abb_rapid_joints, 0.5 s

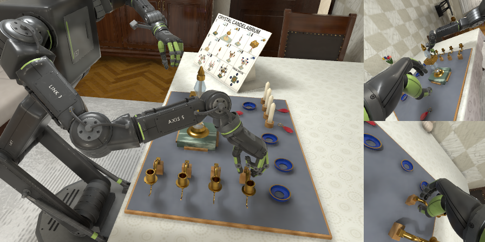R joints 55 30 -47 72 32 -70 27, 650 -251 77, 0 -11 -99, 100 0 0, 20, tips 15 29 124, 23 64 125, 6 64 126, -10 40 65, -21 39 59. L joints 108 83 -123 139 70 -14 21, 365 143 210, 20 -45 -87, -63 62 -47, 42, tips 15 -18 124, 24 -76 126, 7 -75 125, -10 -40 66, -22 -39 59. Torso joints 395. Base. Camera 549 -860 616, -11 83 -54, 99 14 1
T_ROB_R: MoveAbsJ [55.3,30.0,-47.4,72.2,32.2,-69.8,27.4], vmax, fine, tool0;
T_ROB_R: g_MoveTo 20.0;
T_ROB_R: Set_thumb [15.2,29.1,124.4];
T_ROB_R: Set_index [23.4,64.0,125.3];
T_ROB_R: Set_middle [6.1,64.3,125.7];
T_ROB_R: Set_ring [-9.5,40.0,65.5];
T_ROB_R: Set_little [-21.2,38.9,58.8];
T_ROB_L: MoveAbsJ [108.5,83.4,-122.8,139.4,69.6,-13.8,21.1], vmax, fine, tool0;
T_ROB_L: g_MoveTo 42.0;
T_ROB_L: Set_thumb [14.7,-18.4,124.3];
T_ROB_L: Set_index [23.6,-75.6,125.6];
T_ROB_L: Set_middle [6.8,-75.3,125.3];
T_ROB_L: Set_ring [-10.0,-40.1,65.9];
T_ROB_L: Set_little [-21.5,-39.5,59.3];
Set_torso [395.1];
Set_base [0.0,0.0,0.0];

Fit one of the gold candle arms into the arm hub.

T_ROB_R: MoveAbsJ [55.1,30.0,-47.5,72.1,32.0,-69.6,27.5], vmax, fine, tool0;
T_ROB_R: g_MoveTo 10.3;
T_ROB_R: Set_thumb [15.2,34.1,124.4];
T_ROB_R: Set_index [23.4,59.0,125.3];
T_ROB_R: Set_middle [6.1,58.3,125.7];
T_ROB_R: Set_ring [-9.5,40.1,65.1];
T_ROB_R: Set_little [-21.2,38.9,59.8];
T_ROB_L: Set_thumb [14.8,-18.7,124.3];
T_ROB_L: Set_index [23.6,-75.0,125.6];
T_ROB_L: Set_middle [6.7,-74.9,125.3];
T_ROB_L: Set_ring [-10.0,-40.2,65.4];
T_ROB_L: Set_little [-21.1,-39.7,58.6];
